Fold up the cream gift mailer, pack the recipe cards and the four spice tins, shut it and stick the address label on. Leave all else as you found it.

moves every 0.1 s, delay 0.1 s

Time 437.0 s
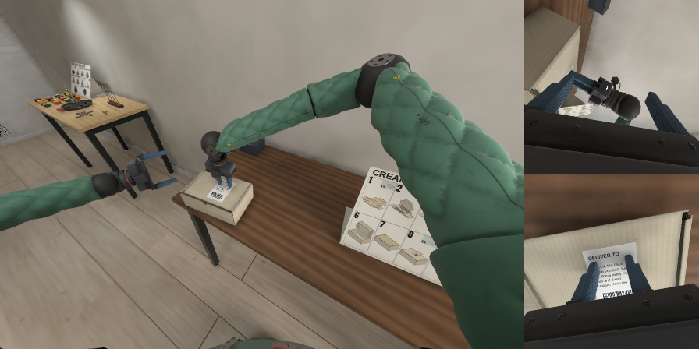C542 R457637389505599512594500466040e573531367 L410614386586507550495403522110e306567256 E500541

R509501517
R509500517
R507500515
R506500511
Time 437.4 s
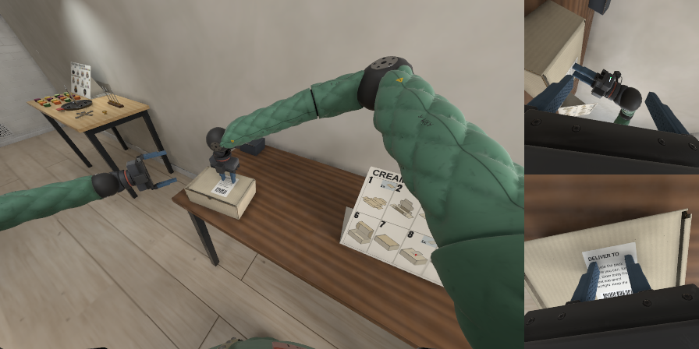C542 R459637396505599511594500465040e575532367 L410614386586507550495403522110e306567256 E500541

R504500507
hold
hold
hold
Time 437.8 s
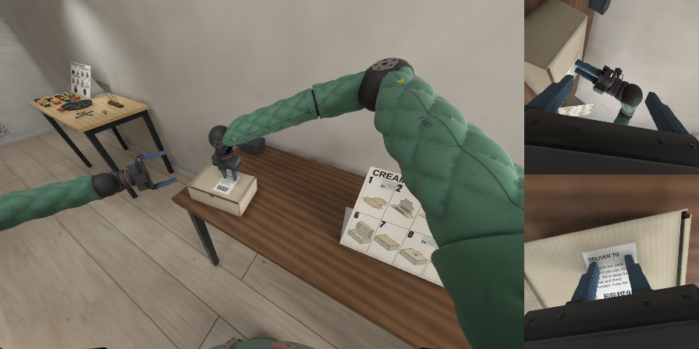C542 R460637398505599512594499465040e575533367 L410614386586507550495403522110e306567256 E500541

R501501499
R500501496e492502501
R499501493
R498501492500500500500
R499501493
